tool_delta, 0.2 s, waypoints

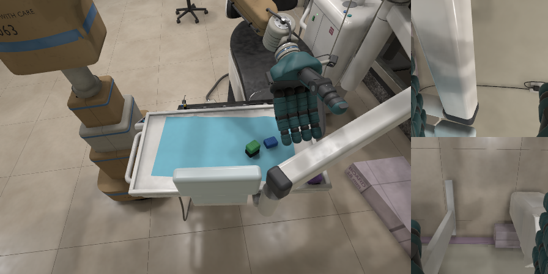R -797 587 93, 0 100 0, 100 0 9, 156, tips 0 -96 181, 43 93 184, 14 93 184, -14 93 184, -43 93 184. L 216 415 323, 19 31 -93, 5 -95 -31, 156, tips 0 96 180, 43 -94 184, 14 -94 184, -14 -94 184, -43 -94 184. Camera 1450, -8 81 58, 99 10 0

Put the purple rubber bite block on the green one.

R500500537500500500500 L500464512501500501500t500500500i500500500m500500500r500500500l500500500
